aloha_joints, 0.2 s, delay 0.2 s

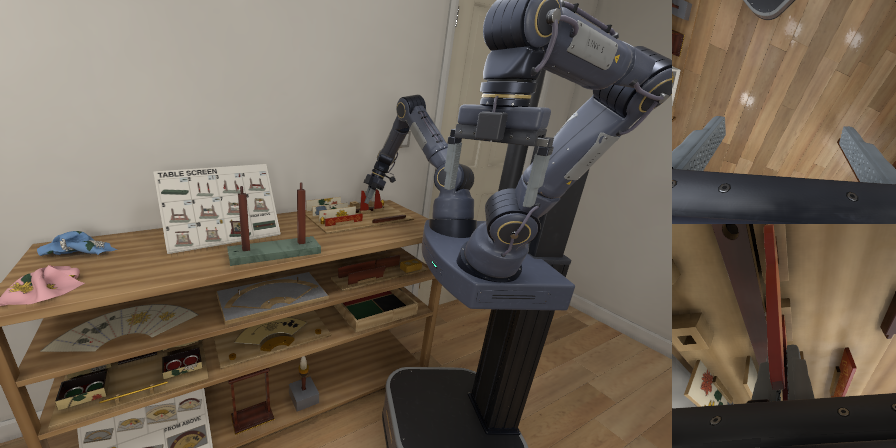R joints 45 33 -31 90 44 53 -124, 321 -587 73, 38 18 -91, -43 90 0, 6. L joints -16 -15 -33 84 -28 101 21, 258 458 416, 0 0 -100, -71 71 0, 110. Torso joints 590. Base. Camera 502 954 544, -2 -93 -36, -100 1 3
[-0.273, -0.258, -0.570, 1.467, -0.483, 1.762, 0.371, 1.00, 0.782, 0.571, -0.543, 1.564, 0.770, 0.933, -2.156, 0.05, 0.590, 0.000, 0.000, 0.000]

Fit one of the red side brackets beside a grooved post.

[-0.272, -0.258, -0.570, 1.467, -0.483, 1.761, 0.371, 1.00, 0.762, 0.534, -0.556, 1.567, 0.741, 0.955, -2.124, 0.00, 0.590, 0.000, 0.000, 0.000]
